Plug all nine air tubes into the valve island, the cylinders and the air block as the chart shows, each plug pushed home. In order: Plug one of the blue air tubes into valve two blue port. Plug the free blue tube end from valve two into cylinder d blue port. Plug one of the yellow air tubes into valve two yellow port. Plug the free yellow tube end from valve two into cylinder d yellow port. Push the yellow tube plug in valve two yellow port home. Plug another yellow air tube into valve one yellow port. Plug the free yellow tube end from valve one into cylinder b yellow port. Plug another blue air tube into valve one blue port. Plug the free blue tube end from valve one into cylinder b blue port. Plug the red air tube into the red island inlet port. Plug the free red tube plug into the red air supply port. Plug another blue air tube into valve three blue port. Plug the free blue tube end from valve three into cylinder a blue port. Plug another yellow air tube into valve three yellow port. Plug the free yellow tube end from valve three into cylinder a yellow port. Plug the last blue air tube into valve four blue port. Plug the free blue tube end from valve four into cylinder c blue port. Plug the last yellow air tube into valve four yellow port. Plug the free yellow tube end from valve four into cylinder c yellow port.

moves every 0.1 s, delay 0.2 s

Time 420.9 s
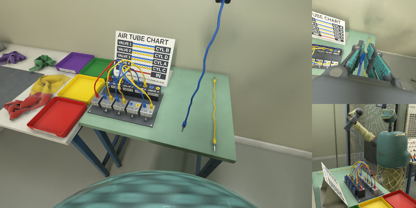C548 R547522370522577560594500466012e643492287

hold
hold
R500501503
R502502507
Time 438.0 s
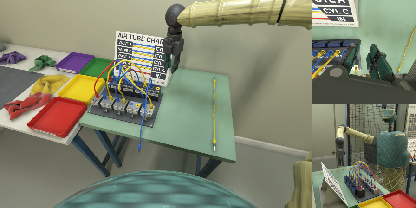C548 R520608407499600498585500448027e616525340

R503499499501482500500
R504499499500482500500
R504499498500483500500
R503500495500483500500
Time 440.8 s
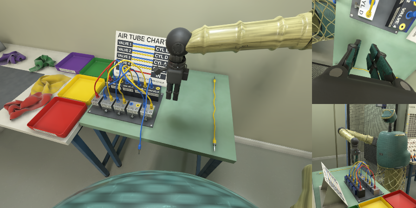C548 R519613363500600500521500598027e634535332

R490505480499482499500
R489505480500482499500
R488506480500483500500
R488507479500483500500
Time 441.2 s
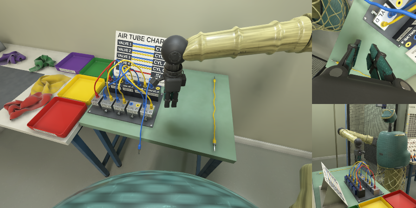C548 R515615354501600500493500600027e632536334

R487507479500482500500e489505509
R485508479500482500500
R484508480500482499500
R484508480500482499500
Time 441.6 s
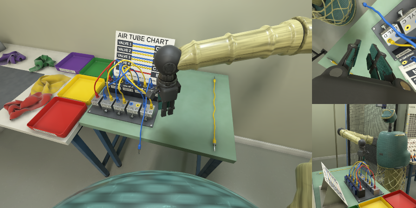C548 R510618345501600501466500594027e628537338

R483509480500483500500
R483511481500483500500
R483513481500482500500e479509515
R481514481500482499500
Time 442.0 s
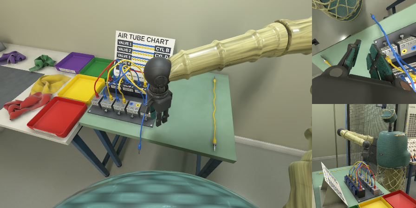C548 R503622336502600502443500582027e620537343

R480515481500482499500
R480517482500482500500
R481519483501483500500
R480523484501484500500
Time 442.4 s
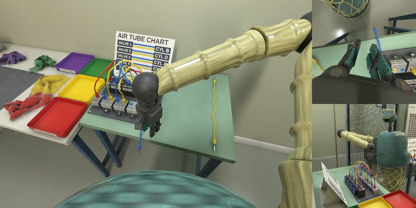C548 R494629328503600502422500563027e608541350

R479525486500485500500e469518515
R480528488500487500500
R482530490501489500500
R483528492501491500500
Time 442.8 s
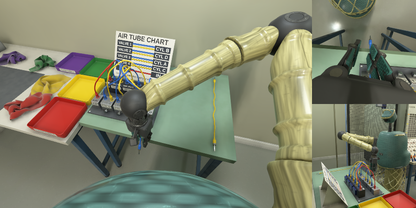C548 R486639321502600504409500542027e595546357

R484524493500493500500
R488517495500495501500e484515505
R494511497501497501500
R498505498
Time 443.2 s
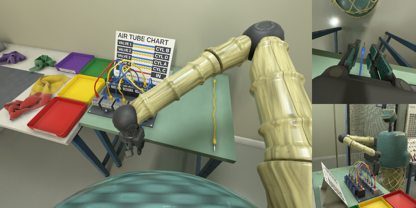C548 R478651318502600505405501531027e582553361

R499501499500499500500
hold
hold
hold
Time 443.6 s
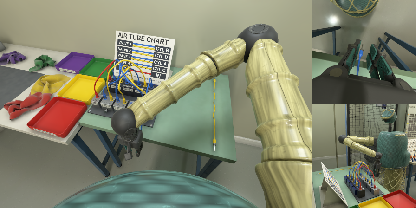C548 R477652317502600505404500528027e580555362

hold
R500500500
R500502500500501500500
R501504501
R501505501501501500500
R501505501
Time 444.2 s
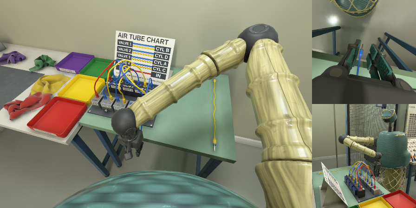C548 R477653317502600505404500529027e580556362

R500506501501501499500
R500506501
R500506500501501500500
R501505500
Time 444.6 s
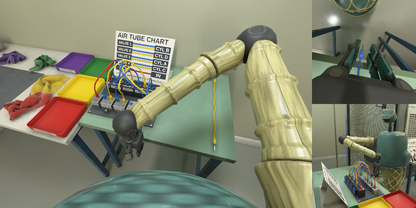C548 R478655318502600506405500530027e579557363

R501505500
R501505500501501500500
R501505501
R501505501
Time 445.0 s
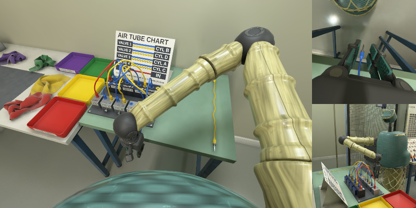C548 R478657318502600507405500531027e578558363

R501506502
R501505503500501499500e501506501
R501504503
R501503503501500500500
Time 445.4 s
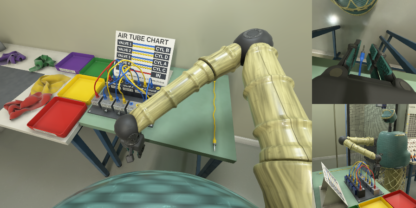C548 R479660319502600508405500532027e578559363

R501502503
R501500503
hold
R500500501
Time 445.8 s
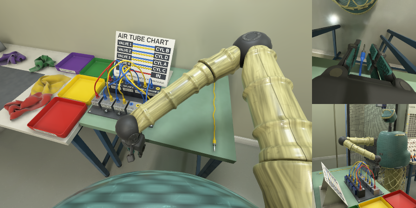C548 R479662320503600509405500532027e579561363

hold
hold
R500500500500500500472
hold
hold
